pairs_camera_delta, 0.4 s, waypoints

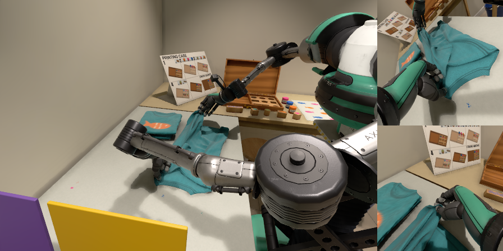R 60 -65 928, -61 72 33, -8 -47 88, 0, tips 17 48 122, 25 55 126, 5 50 124, -13 48 121, -28 50 110. L -84 148 614, -3 86 51, -36 47 -81, 26, tips 15 -26 124, 21 -68 125, 4 -68 125, -13 -68 122, -28 -70 109. Base. Camera 438, 5 -88 -47

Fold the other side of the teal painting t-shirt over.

R: position x=+7 y=+8 z=+3 rotation rx=-0.4 ry=-2.6 rz=+2.0 thumb thumb_x=+3 thumb_y=+26 thumb_z=-15 index index_x=-5 index_y=-19 index_z=-9 middle middle_x=+0 middle_y=-7 middle_z=-4 ring ring_x=+0 ring_y=+1 ring_z=+0 little little_x=+0 little_y=+0 little_z=+0 | L: position x=+0 y=+5 z=+1 rotation rx=-0.2 ry=+0.0 rz=-0.2 grip=+5 thumb thumb_x=+0 thumb_y=+4 thumb_z=+1 index index_x=+0 index_y=+1 index_z=+1 middle middle_x=+0 middle_y=-1 middle_z=+0 little little_x=+0 little_y=+0 little_z=+0 | base forward=+0 left=+0 turn_left=+0.0
